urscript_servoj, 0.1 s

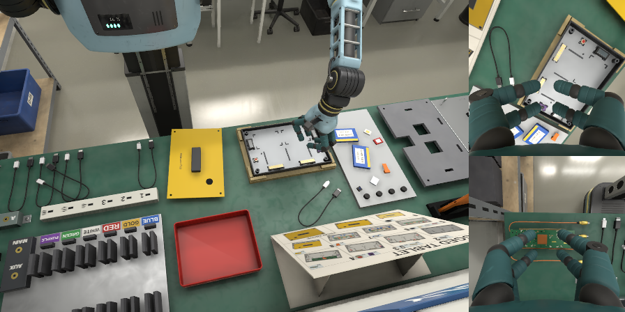R joints 72 97 -103 75 93 -78 -114, 226 -656 935, -31 0 -95, -2 100 0, 31, tips 19 -24 131, 19 24 131, -19 24 131, -19 -24 131. L joints 82 98 -107 111 -87 57 -140, 360 420 941, 11 -20 -97, -86 -51 0, 15, tips 19 16 109, 19 -15 109, -19 -16 109, -19 16 109. Torso joints 799. Base. Camera 760 80 1631, -49 15 -86, 21 98 5
servoj([1.2613, 1.6984, -1.7895, 1.3010, 1.6260, -1.3606, -1.9955]) # right
rq_move(183) # right
set_thumb([0.019, -0.024, 0.131]) # right
set_index([0.019, 0.024, 0.131]) # right
set_middle([-0.019, 0.024, 0.131]) # right
set_ring([-0.019, -0.024, 0.131]) # right
servoj([1.4361, 1.7067, -1.8733, 1.9435, -1.5220, 1.0002, -2.4388]) # left
rq_move(220) # left
set_thumb([0.019, 0.016, 0.109]) # left
set_index([0.019, -0.015, 0.109]) # left
set_middle([-0.019, -0.016, 0.109]) # left
set_ring([-0.019, 0.016, 0.109]) # left
set_torso([0.799])
set_base([0.000, 0.000, 0.0000])

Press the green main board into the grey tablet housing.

servoj([1.2500, 1.6843, -1.8067, 1.2888, 1.6383, -1.3346, -1.9960]) # right
rq_move(182) # right
servoj([1.4362, 1.7064, -1.8731, 1.9440, -1.5224, 1.0006, -2.4379]) # left
rq_move(221) # left
